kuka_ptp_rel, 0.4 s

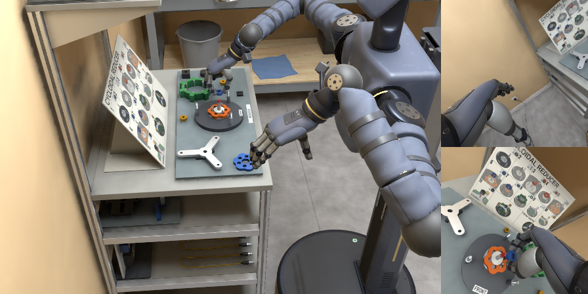R joints 71 77 -76 130 53 -68 59, 469 -290 121, 1 1 -100, 100 0 1, 18, tips 15 29 124, 24 61 125, 6 62 125, -10 42 56, -22 42 51. L joints 111 85 -62 139 98 -99 54, 340 301 335, 0 0 -100, -100 0 0, 96, tips 15 12 123, 21 -106 124, 4 -106 125, -13 -107 122, -28 -104 102. Torso joints 695. Base. Camera 481 1111 1053, -1 -76 -65, -100 3 -2

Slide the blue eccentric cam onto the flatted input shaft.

R: PTP_REL {A1 -1.10, A2 -3.10, A3 -0.48, A4 0.28, A5 -3.74, A6 -3.33, A7 6.03}
R: GRIP(3.2)
